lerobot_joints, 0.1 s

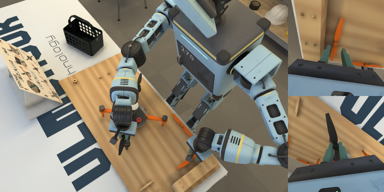R joints 98 -13 -77 41 72 -91 9, 566 77 918, -2 1 -100, 69 -72 -2, 18. L joints 83 73 -93 130 -116 74 59, 317 316 822, -1 0 -100, -6 -100 0, 34. Torso joints 455. Base. Camera 815 453 1946, -37 -41 -83, -81 59 7
{"right_j1.pos": 98.4, "right_j2.pos": -12.5, "right_j3.pos": -77.3, "right_j4.pos": 41.5, "right_j5.pos": 71.7, "right_j6.pos": -91.3, "right_j7.pos": 8.6, "right_grip.pos": 16, "left_j1.pos": 82.8, "left_j2.pos": 72.5, "left_j3.pos": -93.3, "left_j4.pos": 130.5, "left_j5.pos": -115.9, "left_j6.pos": 73.7, "left_j7.pos": 58.8, "left_grip.pos": 31, "t1.pos": 454.8, "forward.pos": 0.0, "left.pos": 0.0, "turn_left.pos": 0.0}

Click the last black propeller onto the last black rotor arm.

{"right_j1.pos": 97.5, "right_j2.pos": -17.0, "right_j3.pos": -77.8, "right_j4.pos": 32.1, "right_j5.pos": 70.5, "right_j6.pos": -87.8, "right_j7.pos": 3.8, "right_grip.pos": 0, "left_j1.pos": 82.8, "left_j2.pos": 72.5, "left_j3.pos": -93.3, "left_j4.pos": 130.5, "left_j5.pos": -115.9, "left_j6.pos": 73.7, "left_j7.pos": 58.8, "left_grip.pos": 31, "t1.pos": 454.8, "forward.pos": -0.1, "left.pos": 0.1, "turn_left.pos": 0.0}
